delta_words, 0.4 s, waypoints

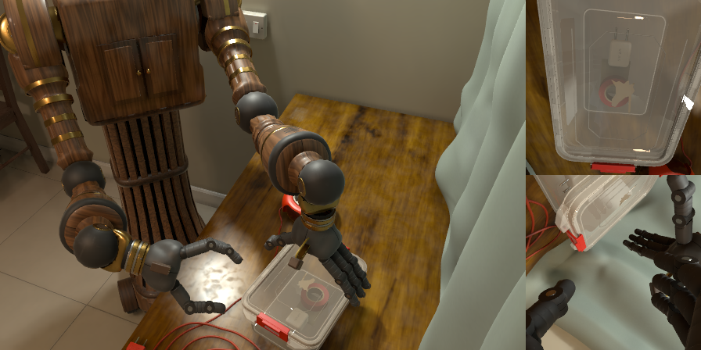R -67 659 500, 95 31 -9, 28 -67 68, 76, tips 0 -47 145, 23 46 146, 0 46 147, -23 46 147. L 100 705 559, 1 100 0, -83 1 56, 126, tips 0 102 125, 23 -102 129, 0 -102 129, -23 -103 128. Camera 852, 0 63 77, 100 0 0

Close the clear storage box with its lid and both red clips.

R right 0 open 1i500500500m500500500r500500500 L left 5 down 15 away 5 tipaway 0t500500500i500499499m500500500r500500500
